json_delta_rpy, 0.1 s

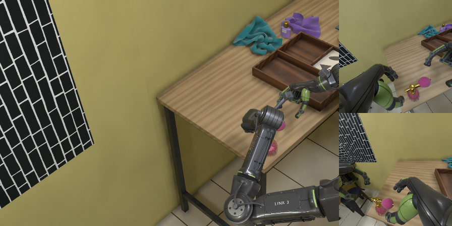R 475 -63 155, -1 71 -70, 100 1 -1, 64, tips 15 8 125, 23 87 126, 6 87 125, -10 40 65, -22 39 59. L 481 79 164, 0 -34 -94, -100 0 0, 50, tips 15 -15 124, 23 -80 125, 6 -80 125, -10 -40 66, -21 -39 59. Base. Camera -341 1044 1484, 59 -42 -69, -66 -74 -12

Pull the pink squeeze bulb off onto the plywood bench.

{"right": {"position": {"x": 0.9, "y": -1.7, "z": -2.9}, "rotation": {"roll": 1.0, "pitch": 0.1, "yaw": 0.1}, "grip": 0.70}, "left": {"position": {"x": 0.5, "y": -7.1, "z": -3.1}, "rotation": {"roll": -0.2, "pitch": 0.0, "yaw": 0.4}, "grip": 0.53}}
